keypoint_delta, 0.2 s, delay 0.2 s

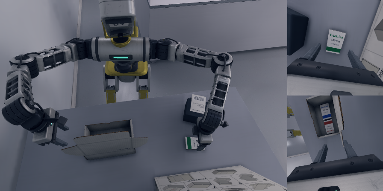R -289 632 255, 24 97 5, 15 1 -99, 52. L 271 814 315, 0 100 -1, -5 -1 -100, 88. Base. Camera 887, 1 82 57, 100 -1 0

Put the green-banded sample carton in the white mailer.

R479501464500501496498501504 L500500500
